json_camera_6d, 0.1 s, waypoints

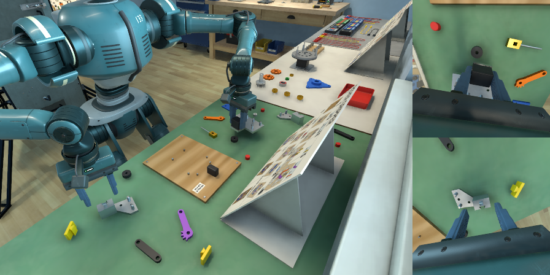R -261 142 579, 2 80 60, -84 35 -42, 54. L 112 -53 837, 2 79 61, -63 -46 62, 38. Base. Camera 1352, -2 -79 -61
{"right": {"position": [-0.261, 0.142, 0.579], "rotation": [0.546, 0.497, -0.675, -0.838, 0.345, -0.423], "gripper": 0.054}, "left": {"position": [0.112, -0.053, 0.837], "rotation": [-0.773, 0.402, -0.492, -0.635, -0.458, 0.622], "gripper": 0.038}, "base": [0.000, 0.000, 0.000]}

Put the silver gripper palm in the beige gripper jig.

{"right": {"position": [-0.261, 0.141, 0.580], "rotation": [0.546, 0.497, -0.675, -0.838, 0.346, -0.423], "gripper": 0.054}, "left": {"position": [0.044, -0.038, 0.816], "rotation": [-0.959, 0.189, -0.209, -0.281, -0.578, 0.766], "gripper": 0.024}, "base": [0.001, 0.000, 0.000]}
